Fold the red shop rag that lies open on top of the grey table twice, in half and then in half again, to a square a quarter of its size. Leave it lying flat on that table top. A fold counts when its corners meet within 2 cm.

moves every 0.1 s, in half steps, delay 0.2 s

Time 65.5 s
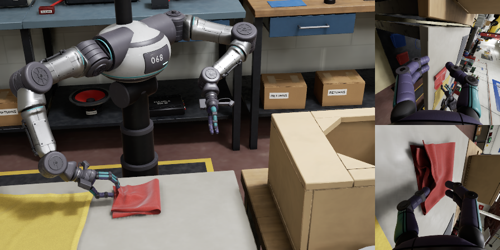C529 R447704540579558517555419519023t500483596i508516597m492516597e399636566 L517692598507555417504416446023t500518596i508483596m492483597e545652677

R504478502467448525500
R510482502467446525500
R514488504467446525500
R517494505465448524500
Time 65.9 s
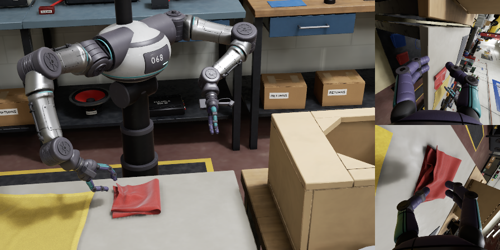C529 R446699540562574527555435553023t500483596i508516597m492516597e405628565 L517692598507555417504416446023t500518596i508483596m492483597e545652677

R518498508467448525500
R520500509467448525500
R522504510467446525500e567466507
R522504510467448525500
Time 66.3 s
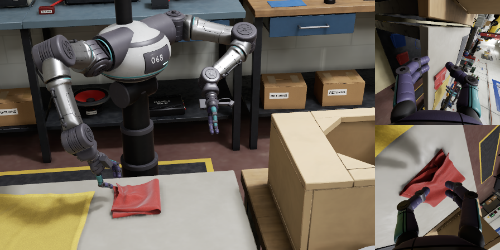C529 R449699541536590526538461584023t500483596i508516597m492516597e416620565 L517692598507555417504416446023t500518596i508483596m492483597e545652677

R521504511467448525500e562472514
R519504511468450523500
R516504507473458521500
R513502506480468515500
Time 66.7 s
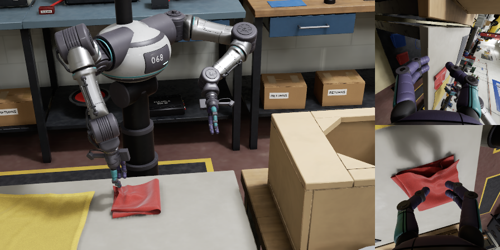C529 R453700543511599511506488599023t500483596i508516597m492516597e429614567 L518692598507555417504416446023t500518596i508483596m492483597e545652677

R507500503488482508500
hold
hold
hold
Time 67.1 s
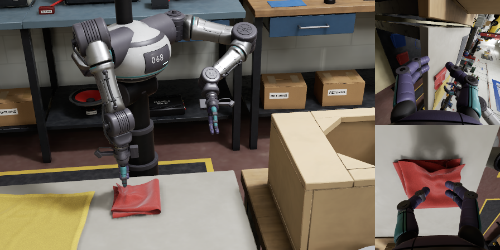C529 R456700544500600500486500599023t500483596i508516597m492516597e439611570 L517692598507555417504416446023t500518596i508483596m492483597e545652677

R498510504t500498500i500502500m500502500
R496520509
R495530511m500502500
R493536510
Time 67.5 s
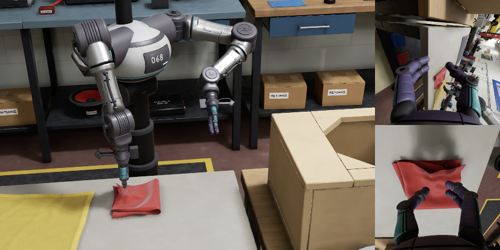C529 R455702544500600500487500599024t500482596i508517597m492517597e440611570 L517692598507555417504416446023t500518596i508483596m492483597e545652677

R491534505
R490530498
R492522494
R493516495
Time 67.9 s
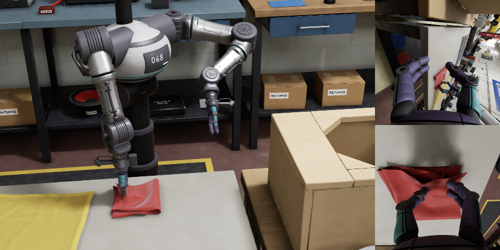C529 R454709546500600500487500599027t500481596i508518597m492518597e441615567 L517692598507555417504416446023t500518596i508483596m492483597e545652677

R496508498
hold
hold
Ri500501500
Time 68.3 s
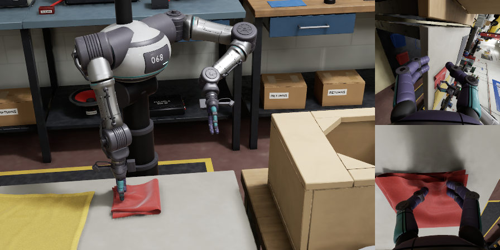C529 R453712545500600500487500599026t500481596i508518597m492518597e440619566 L517692598507555417504416446023t500518596i508483596m492483597e545652677

R500496500t500498500i500502500m500502500
R500478500t500495500i500507500m500505500
R498454499t500492500i500511500m500508500
R489426500t500490500i500511500m500511500
R477408498t500489500i500511500m500512500
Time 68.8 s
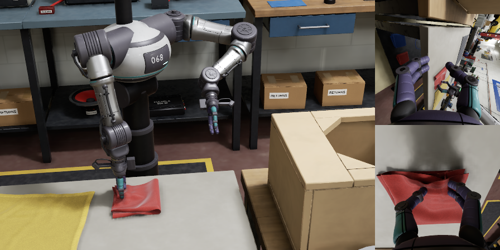C529 R453709545500600500487500599033t500478596i508522597m492521597e440617566 L517693597507555417504416446023t500518596i508483596m492483597e545652677

R460402498t500490500i500508500m500510500
R449406497t500494500m500506500
R453422497
R464442497
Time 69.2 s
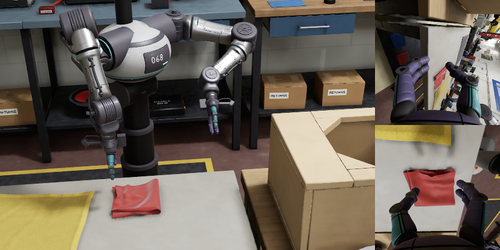C529 R445687544500600500487500599058t500465596i508534597m492534597e428602576 L517692598507555417504416446023t500518596i508483596m492483597e545652677

R479468497
R494488499
hold
hold
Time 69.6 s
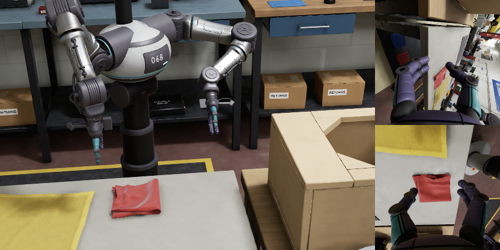C529 R440679544500600500487500599060t500464596i508535597m492535597e423598580 L517692598507555417504416446023t500518596i508483596m492483597e545652677

R500500500
hold
hold
hold
